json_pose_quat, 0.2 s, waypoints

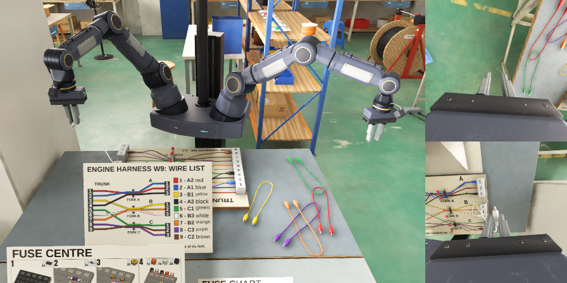R 555 -315 335, 0 0 -100, 31 -95 0, 11. L 231 759 233, 0 0 -100, 37 -93 0, 23. Base. Camera 1430 423 878, -83 -21 -52, -25 97 0
{"right": {"position": [0.555, -0.315, 0.335], "rotation": [0.001, 0.988, 0.158, -0.002], "gripper": 0.011}, "left": {"position": [0.231, 0.759, 0.233], "rotation": [0.000, -0.982, -0.190, -0.001], "gripper": 0.023}, "base": [0.000, 0.000, 0.000]}

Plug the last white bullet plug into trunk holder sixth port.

{"right": {"position": [0.530, -0.263, 0.352], "rotation": [0.000, 0.969, 0.245, 0.000], "gripper": 0.000}, "left": {"position": [0.231, 0.758, 0.233], "rotation": [0.001, -0.982, -0.190, 0.002]}, "base": [0.000, 0.000, 0.001]}
